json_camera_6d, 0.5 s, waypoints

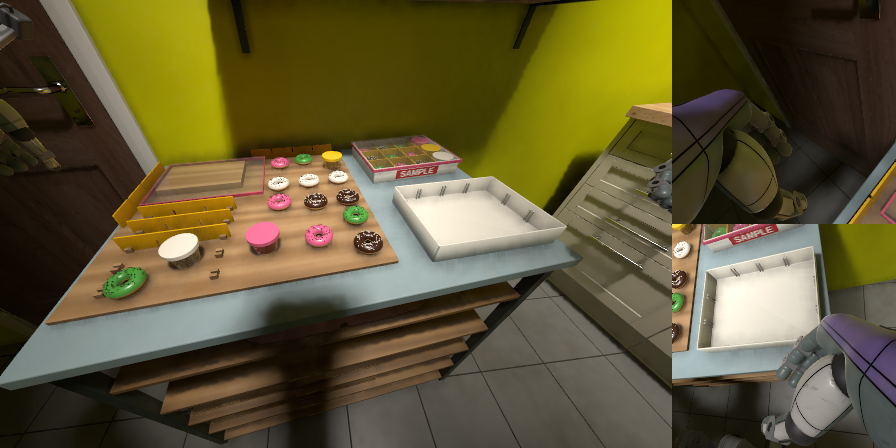R 420 -36 257, -65 76 5, -2 -8 100, 39, tips 15 20 124, 21 74 125, 4 74 125, -12 75 122. L -491 -103 366, 3 64 77, 98 13 -15, 40, tips 15 -20 125, 21 -74 125, 4 -74 126, -12 -75 122. Base. Camera 320, 0 -76 -65
{"right": {"position": [0.420, -0.036, 0.257], "rotation": [-0.762, -0.644, -0.068, -0.020, -0.081, 0.997], "gripper": 0.039, "thumb": [0.015, 0.020, 0.124], "index": [0.021, 0.074, 0.125], "middle": [0.004, 0.074, 0.125], "ring": [-0.012, 0.075, 0.122]}, "left": {"position": [-0.491, -0.103, 0.366], "rotation": [0.191, -0.760, 0.622, 0.981, 0.126, -0.148], "gripper": 0.040, "thumb": [0.015, -0.020, 0.125], "index": [0.021, -0.074, 0.125], "middle": [0.004, -0.074, 0.126], "ring": [-0.012, -0.075, 0.122]}, "base": [0.000, 0.000, 0.000]}

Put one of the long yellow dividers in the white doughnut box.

{"right": {"position": [0.420, -0.036, 0.256], "rotation": [-0.762, -0.644, -0.068, -0.020, -0.081, 0.996], "gripper": 0.039, "thumb": [0.015, 0.020, 0.125], "index": [0.021, 0.074, 0.125], "middle": [0.004, 0.074, 0.125], "ring": [-0.012, 0.075, 0.122]}, "left": {"position": [-0.492, -0.103, 0.366], "rotation": [0.191, -0.759, 0.622, 0.981, 0.125, -0.148], "gripper": 0.040, "thumb": [0.015, -0.019, 0.125], "index": [0.021, -0.074, 0.126], "middle": [0.004, -0.074, 0.125], "ring": [-0.012, -0.075, 0.122]}, "base": [0.054, -0.082, 0.058]}
